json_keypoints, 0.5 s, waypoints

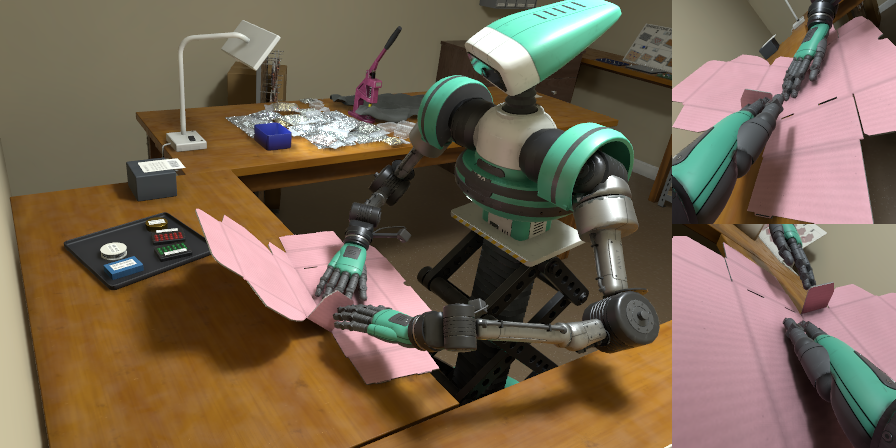R 449 -13 777, 23 21 -95, 68 67 31, 30, tips 55 104 75, 27 143 97, 4 154 101, -18 145 98, -40 123 85. L 510 203 829, 7 -27 -96, -26 92 -28, 30, tips 55 -104 74, 27 -144 97, 4 -154 101, -18 -145 97, -40 -123 85. Base. Camera 1046 871 1525, -47 -76 -46, -87 49 8
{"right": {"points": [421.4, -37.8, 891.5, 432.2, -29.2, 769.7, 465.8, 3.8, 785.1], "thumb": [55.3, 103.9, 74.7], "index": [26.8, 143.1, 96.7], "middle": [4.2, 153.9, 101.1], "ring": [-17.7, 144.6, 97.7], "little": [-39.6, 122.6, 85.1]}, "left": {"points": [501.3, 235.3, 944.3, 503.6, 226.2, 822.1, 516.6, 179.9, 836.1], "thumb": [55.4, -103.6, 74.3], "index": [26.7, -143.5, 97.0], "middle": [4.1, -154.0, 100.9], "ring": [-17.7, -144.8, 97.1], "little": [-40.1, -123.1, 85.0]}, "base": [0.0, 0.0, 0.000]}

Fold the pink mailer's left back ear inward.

{"right": {"points": [424.7, -36.9, 879.6, 434.0, -28.3, 759.0, 458.2, -4.6, 767.7], "thumb": [54.9, 103.7, 74.8], "index": [26.9, 138.3, 101.6], "middle": [4.2, 137.9, 116.1], "ring": [-17.7, 141.2, 101.3]}, "left": {"points": [517.1, 261.5, 951.9, 516.7, 272.2, 829.8, 541.1, 229.0, 836.1], "thumb": [55.8, -103.6, 74.6], "index": [26.7, -143.5, 96.9], "middle": [4.3, -153.7, 101.3], "ring": [-18.0, -145.0, 97.1]}, "base": [-0.1, -0.1, 0.000]}
